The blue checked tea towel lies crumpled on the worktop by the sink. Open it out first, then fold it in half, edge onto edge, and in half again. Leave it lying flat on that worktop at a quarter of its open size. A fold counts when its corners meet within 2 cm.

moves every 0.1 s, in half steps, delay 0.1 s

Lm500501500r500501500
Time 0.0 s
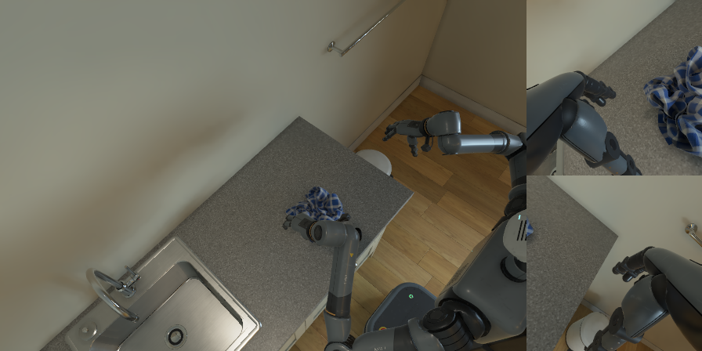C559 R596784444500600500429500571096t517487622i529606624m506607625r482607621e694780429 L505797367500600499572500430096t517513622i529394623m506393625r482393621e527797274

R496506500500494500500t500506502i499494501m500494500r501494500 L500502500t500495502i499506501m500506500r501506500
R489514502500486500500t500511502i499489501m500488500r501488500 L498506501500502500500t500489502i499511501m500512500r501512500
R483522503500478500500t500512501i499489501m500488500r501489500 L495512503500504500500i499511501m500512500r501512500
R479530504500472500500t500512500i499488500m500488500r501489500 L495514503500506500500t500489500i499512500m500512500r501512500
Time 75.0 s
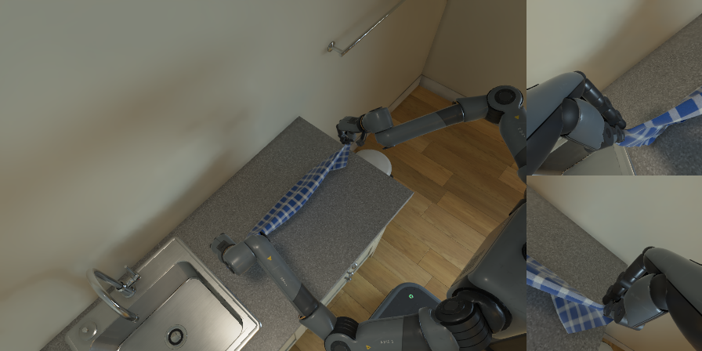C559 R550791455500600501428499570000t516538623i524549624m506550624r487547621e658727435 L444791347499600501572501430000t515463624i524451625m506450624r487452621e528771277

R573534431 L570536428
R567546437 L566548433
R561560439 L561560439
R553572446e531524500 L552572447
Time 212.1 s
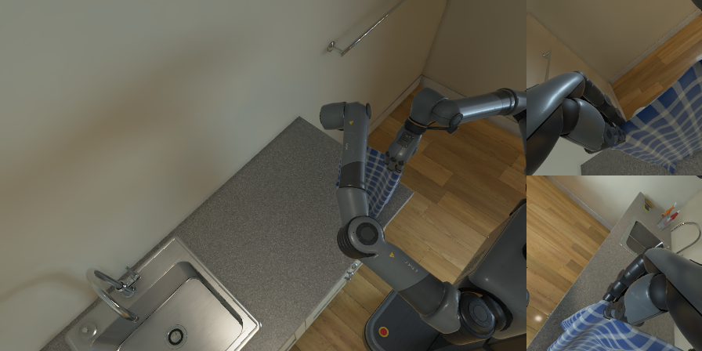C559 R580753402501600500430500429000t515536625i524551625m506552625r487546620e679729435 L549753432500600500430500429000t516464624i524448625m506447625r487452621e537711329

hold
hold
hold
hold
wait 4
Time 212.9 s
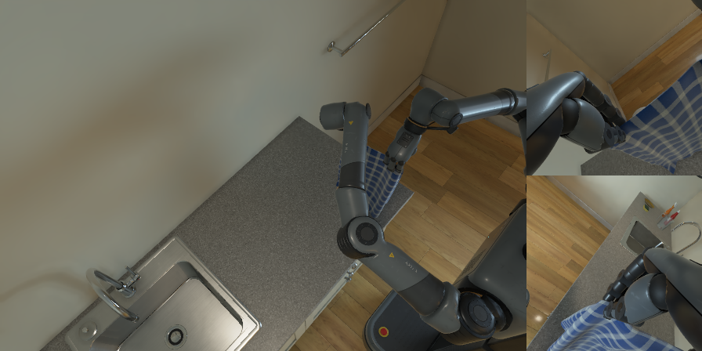C559 R580753402501600500430500429000t514536625i524551625m506552625r487546620e678729435 L549753432500600500430500429000t516464624i524448625m506447625r487452621e537711329

hold
hold
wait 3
Lt507464483m500500498r499493500
Lm500493500
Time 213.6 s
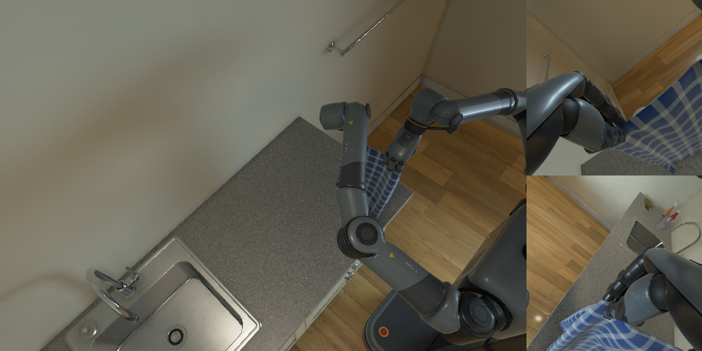C559 R580753402501600500430500429000t515536625i524551625m506552625r487546620e678729435 L549753432500600500430500429000t516464624i524448625m506447625r487452621e537711329

Lm500493500r499493500
Li498522490m500493499r499494500
Lm500493499r499494499
Lm500493499r499494499
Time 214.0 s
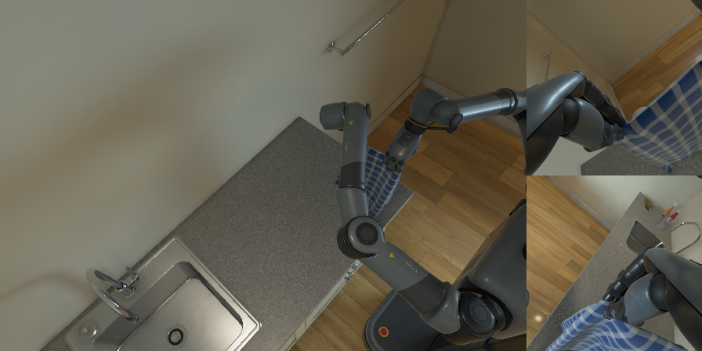C559 R580753402501600500430500429000t515536625i524551625m506552625r487546620e678729435 L549753432500600500430500429001t515459623i524446626m506436626r487444621e537711329

Lm500493499r499493499
Lr499492500
Lr499491501
Lr499492501
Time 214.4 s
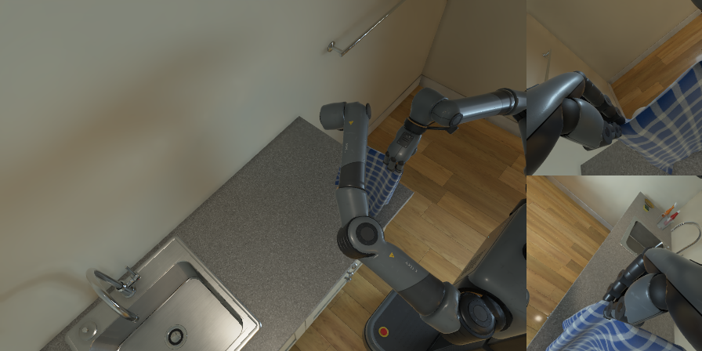C559 R580753402501600500430500429000t515536625i524551625m506552625r487546620e678729435 L549753432500600500430500429003t514456622i524444626m506428624r486435620e537711329

hold
hold
hold
hold
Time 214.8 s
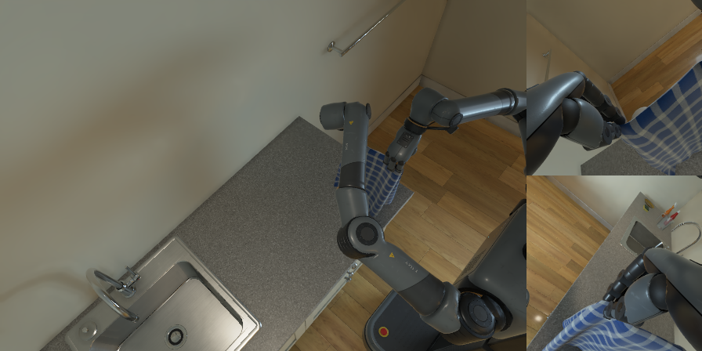C559 R580753402501600500430500429000t515536625i524551625m506552625r487546620e678729435 L549753432500600500430500429003t514455622i524444626m506427624r485427621e537711329

hold
hold
hold
hold
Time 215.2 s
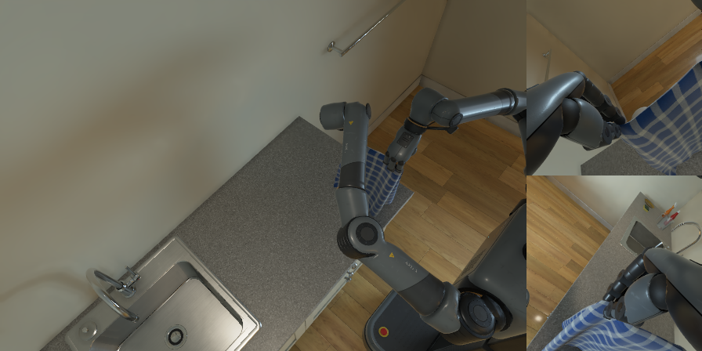C559 R580753402501600500430500429000t515536625i524551625m506552625r487546620e678729435 L549753432500600500430500429003t514455622i524444626m506427624r485427621e537711329

hold
hold
hold
hold
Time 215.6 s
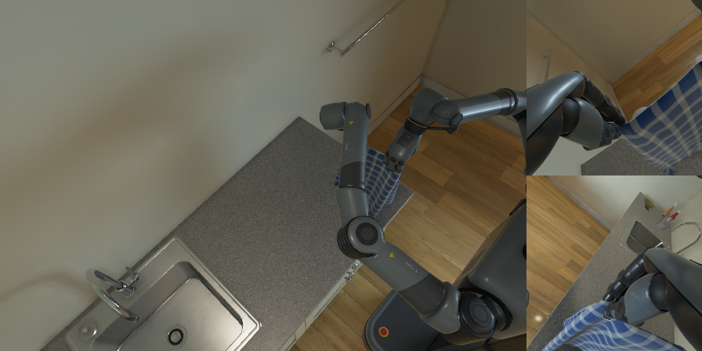C559 R580753402501600500430500429000t515536625i524551625m506552625r487546620e678729435 L549753432500600500430500429003t514455622i524444626m506427624r485427621e537711329

hold
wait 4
Lm500501500r500501500
Lm500507502r501506502
Lm500512497r501509500
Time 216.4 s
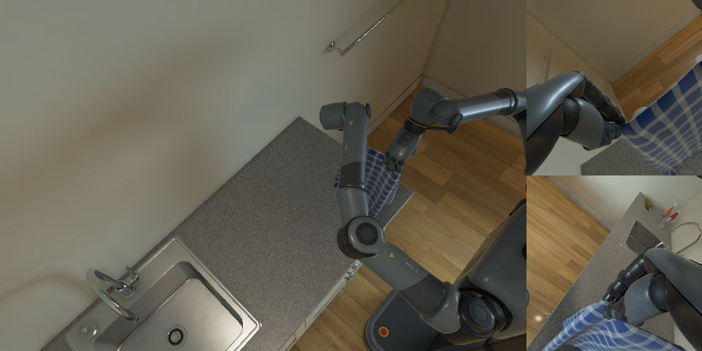C559 R580753402501600500430500429000t515536625i524551625m506552625r487546620e678729435 L549753432500600500430500429003t514455622i524444626m506427624r485427621e537711329

Lm500513495r501510499
Lm500513494r501512497
Lr501511497
Lm500511496r501510497
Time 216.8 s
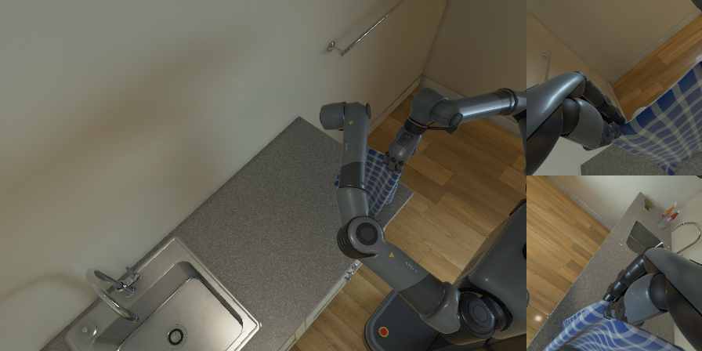C559 R580753402501600500430500429000t515536625i524551625m506552625r487546620e678729435 L549753432500600500430500429000t514455622i524444626m506436623r486439621e537711329

Lm500511495
Lm500512495
hold
hold
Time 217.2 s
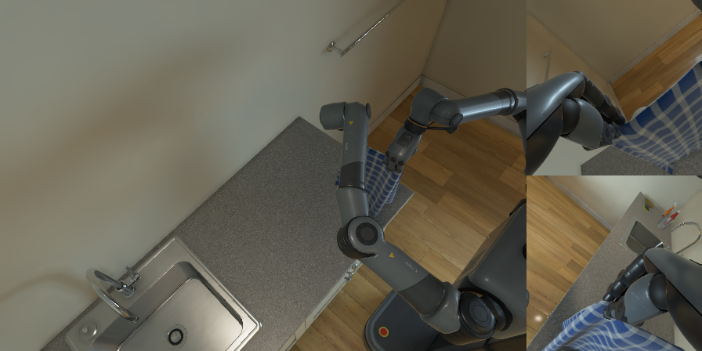C559 R580753402501600500430500429000t515536625i524551625m506552625r487546620e678729435 L549753432500600500430500429000t514455622i524444626m506437623r487449618e537711329

hold
hold
hold
hold
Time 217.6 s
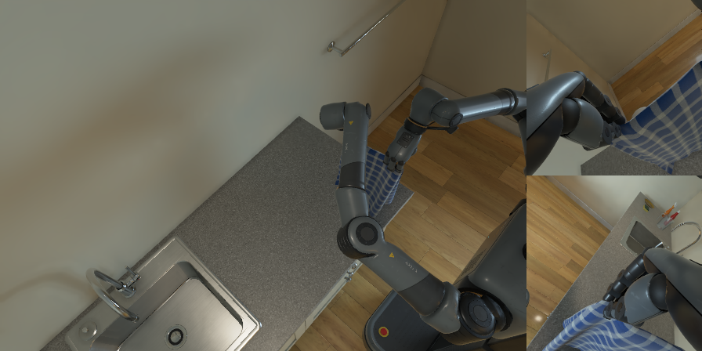C559 R580753402501600500430500429000t515536625i524551625m506552625r487546620e678729435 L549753432500600500430500429000t514455622i524444626m506437623r487449618e537711329

hold
hold
hold
hold
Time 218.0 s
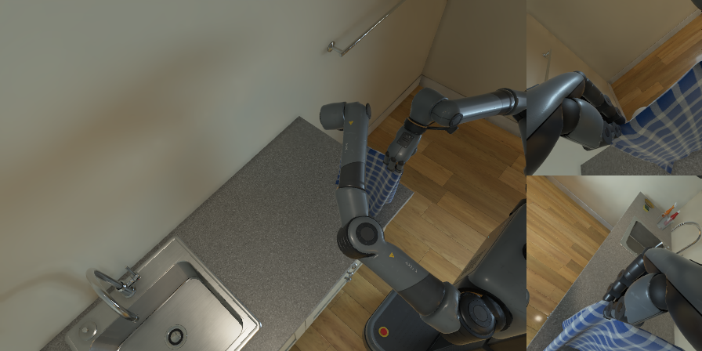C559 R580753402501600500430500429000t515536625i524551625m506552625r487546620e678729435 L549753432500600500430500429000t514455622i524444626m506437623r487449618e537711329

hold
hold
R502498499494500506500 L499500498506500494500
R503498501487500513500 L496500498513500487500
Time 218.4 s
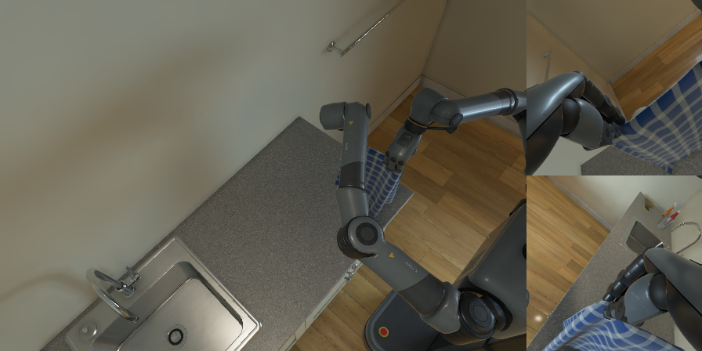C559 R580753402500600499430499429000t515536625i524551625m506552625r487546620e678729435 L549753432500600501430501429000t514455622i524444626m506437623r487449618e537711329

R504500502483500518500 L496500498519500481500
R504500502479500523500 L495500496521500477500
R503502501477500524500 L497500495521500477500
R504502502478500521500 L498500497521500477500
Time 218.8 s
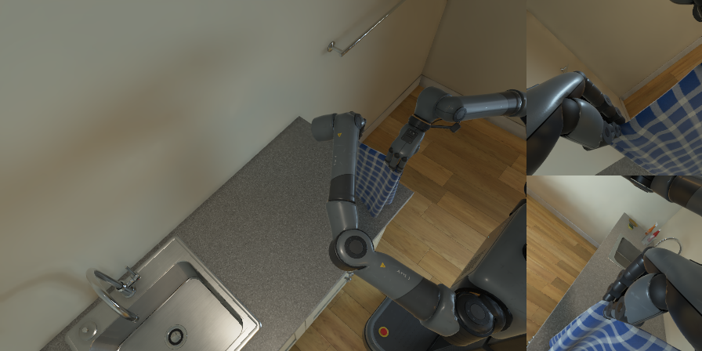C559 R580753402485598485432479430000t515536625i524551625m506552625r487546620e686732434 L549753432514598515432521430000t514455622i524444626m506437623r487449618e531716323

R504502502480500517500 L499500498519500481500e481526474
R501500502485500514500 L496502498515500486500
R500500500
hold
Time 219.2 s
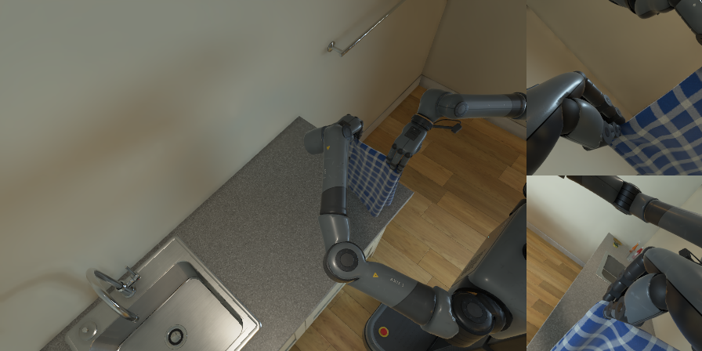C559 R580753403474593474435463434000t515536625i524551625m506552625r487546620e692737432 L549753432526593527435537434000t513455622i524444626m506437623r487449618e527722318

Lm500512495
hold
hold
L500498500m500512494
